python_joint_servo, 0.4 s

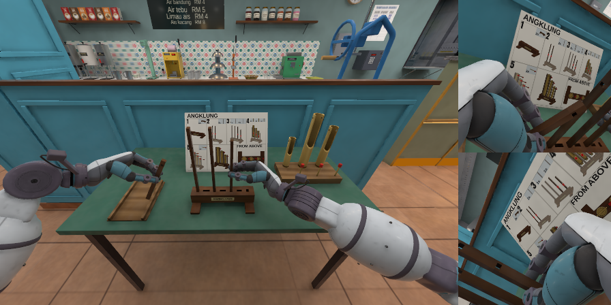R joints 70 53 -52 119 34 -6 116, 696 -15 152, 2 100 2, 100 -2 -3, 9, tips 21 42 153, 30 71 155, 5 72 154. L joints 43 47 9 124 84 -64 47, 644 246 176, 0 -85 -52, -100 0 0, 5, tips 21 -45 153, 30 -70 154, 5 -71 154. Torso joints 288. Base. Head 0 33. Camera 265 0 517, 84 0 -55, 0 -100 0
right.servo_j([1.223, 0.917, -0.914, 2.082, 0.600, -0.106, 2.022])
right.gripper.move(0.009)
right.move_thumb(0.021, 0.042, 0.153)
right.move_index(0.030, 0.071, 0.155)
right.move_middle(0.005, 0.072, 0.154)
left.servo_j([0.747, 0.819, 0.150, 2.163, 1.462, -1.116, 0.815])
left.gripper.move(0.005)
left.move_thumb(0.021, -0.045, 0.153)
left.move_index(0.030, -0.070, 0.154)
left.move_middle(0.005, -0.071, 0.154)
torso.move(0.288)
base.move(0.000, 0.000, 0.000)
head.move(0.001, 0.578)

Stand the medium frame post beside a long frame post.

right.servo_j([1.212, 0.911, -0.917, 2.072, 0.595, -0.094, 2.013])
right.gripper.move(0.000)
right.move_thumb(0.023, 0.060, 0.147)
right.move_index(0.030, 0.059, 0.151)
right.move_middle(0.006, 0.067, 0.151)
left.gripper.move(0.000)
left.move_thumb(0.023, -0.062, 0.147)
left.move_index(0.029, -0.059, 0.150)
left.move_middle(0.007, -0.065, 0.152)
